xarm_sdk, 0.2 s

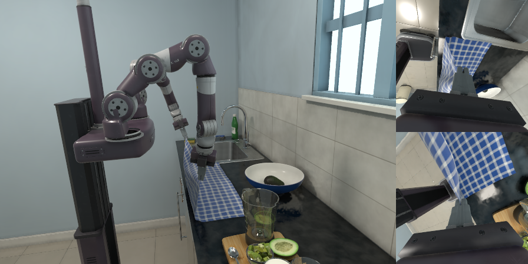R 330 -124 1104, -10 27 -96, 93 -31 -19, 2. L 325 506 1103, 29 -27 -92, 96 8 28, 2. Camera 213 -1038 1513, 12 96 -24, 99 -14 -6
right.set_servo_cartesian([330.3, -123.5, 1104.0, -168.9, -12.5, 69.2])
right.set_gripper_position(18)
left.set_servo_cartesian([324.8, 506.4, 1103.0, 162.9, 16.5, 90.0])
left.set_gripper_position(18)

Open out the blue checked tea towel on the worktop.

right.set_servo_cartesian([353.8, -123.4, 1097.9, -168.9, -11.5, 66.7])
right.set_gripper_position(0)
left.set_servo_cartesian([348.3, 506.6, 1096.8, 163.5, 16.1, 90.2])
left.set_gripper_position(3)
